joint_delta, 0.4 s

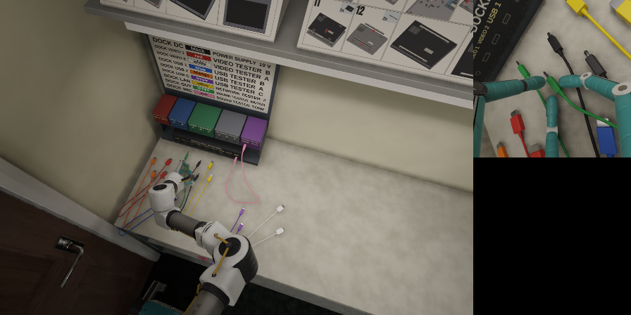R joints 74 16 -118 88 19 -55 -79, 704 61 17, 69 13 -72, -71 -13 -70, 20, tips 0 -16 200, 14 8 200, -14 8 200. Torso joints 465. Base. Camera 300 -313 1097, 44 15 -88, 34 -94 1

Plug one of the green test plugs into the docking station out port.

R495497499490496507500498t500503500i498499499m503499500 B500500500
